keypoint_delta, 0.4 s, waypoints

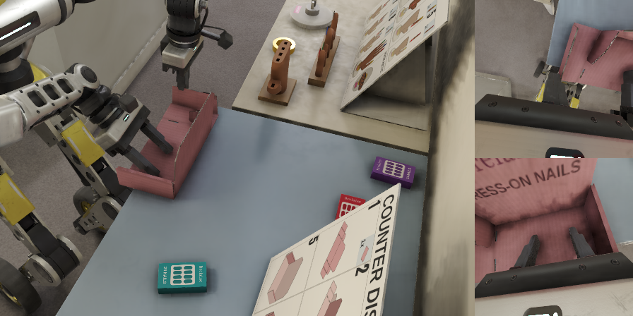R -134 736 681, 67 71 -22, -31 0 -95, 56. L -100 702 869, -7 100 2, -31 0 -95, 0. Base. Camera 753, 2 73 68, 100 -3 0

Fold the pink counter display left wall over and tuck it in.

R502507499497502501497503501 L499493492498501495501501504
